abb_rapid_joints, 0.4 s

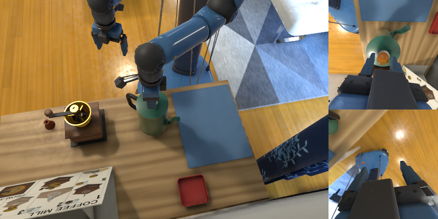R joints 6 -11 121 0 -110 -5, 358 -243 968, 0 0 -100, 0 -100 0, 94. L joints -27 29 77 0 -106 135, 543 -25 1009, 0 0 -100, 95 30 0, 47. Torso joints 817. Base. Camera 897 102 1739, -41 -9 -91, -28 96 2
T_ROB_R: MoveAbsJ [5.6,-11.0,121.0,0.0,-109.9,-5.4], vmax, fine, tool0;
T_ROB_R: g_MoveTo 94.0;
T_ROB_L: MoveAbsJ [-27.5,28.7,77.3,0.0,-106.3,135.0], vmax, fine, tool0;
T_ROB_L: g_MoveTo 46.6;
Set_torso [817.0];
Set_base [0.0,0.0,0.0];

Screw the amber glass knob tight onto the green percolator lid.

T_ROB_L: MoveAbsJ [-27.3,28.6,77.5,0.2,-106.4,168.9], vmax, fine, tool0;
Set_base [0.1,-0.1,0.0];
